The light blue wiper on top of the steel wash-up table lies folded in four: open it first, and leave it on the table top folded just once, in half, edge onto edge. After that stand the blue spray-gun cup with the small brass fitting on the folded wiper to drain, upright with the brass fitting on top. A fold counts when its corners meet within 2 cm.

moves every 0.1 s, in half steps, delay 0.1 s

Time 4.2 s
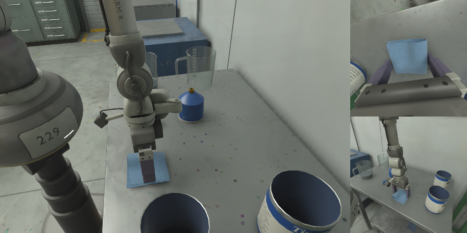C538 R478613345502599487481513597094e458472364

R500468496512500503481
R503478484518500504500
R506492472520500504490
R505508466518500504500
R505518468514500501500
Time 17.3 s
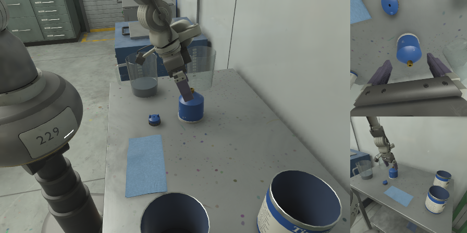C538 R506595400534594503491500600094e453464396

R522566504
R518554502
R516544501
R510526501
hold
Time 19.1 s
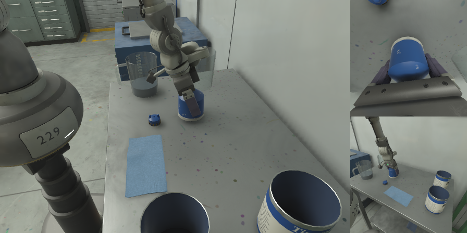C538 R510602399534594503491500600082e456468395

R445452419
R434480404
R429500395
R429506395
R429506397e484492430
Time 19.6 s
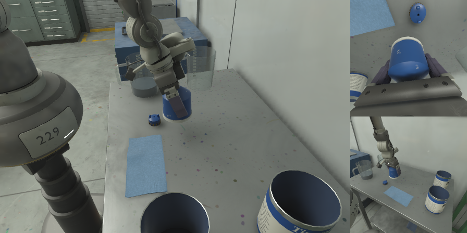C538 R497595379535594503491500600082e449459378

R429506397e484494430
R431514398
R434524404
R448546425
R466560451
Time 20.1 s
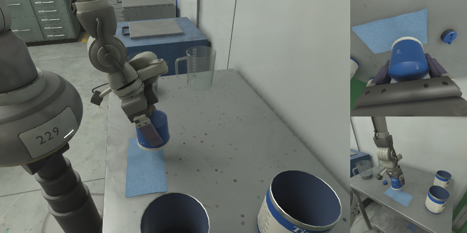C538 R481599356534594504491500600082e448461362

R482558474
R493542489
R496522498
hold
hold
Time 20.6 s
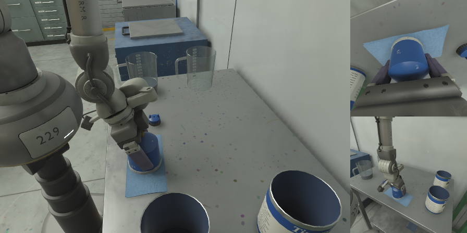C538 R478609351534594503491500600082e455470360

hold
R500500500500500500512
hold
hold
hold
R498494500
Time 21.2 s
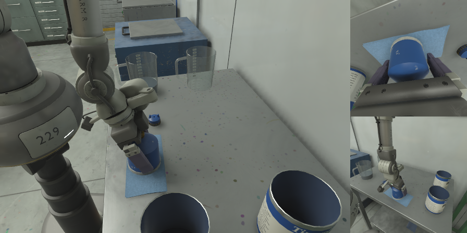C538 R478609351534594503491500600094e455470360

R490472499
R482444498
R478416500
R476402500
R482398500
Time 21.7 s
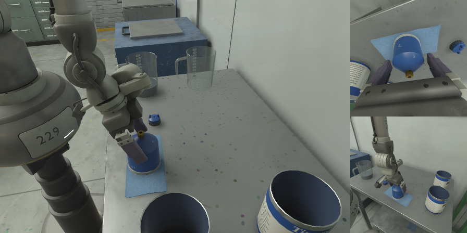C538 R474595351534594503491500600094e442457359

R490402501
R494416499502500502500
R498434498
R501448494500500500500e399494421
R502462496e423502437
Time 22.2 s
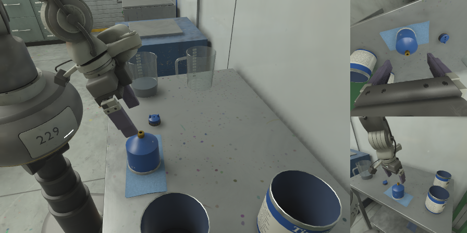C538 R472577351533594503491500600094e415446349

R502478498e455504462
R502492500e483504482
Re497502494
hold
hold
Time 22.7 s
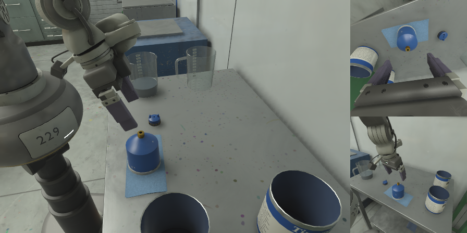C538 R473574351534594503491500600094e409447344

hold
hold
hold
hold
hold
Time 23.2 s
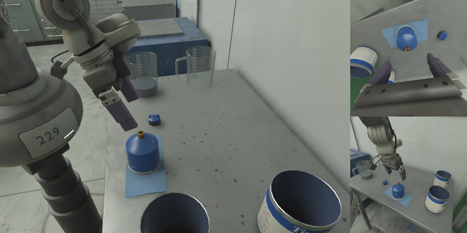C538 R473574351534594503491500600094e409447344

hold
hold
hold
hold
hold
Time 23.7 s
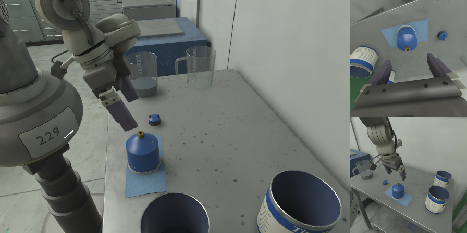C538 R473575351534594503491500600094e409447344

done
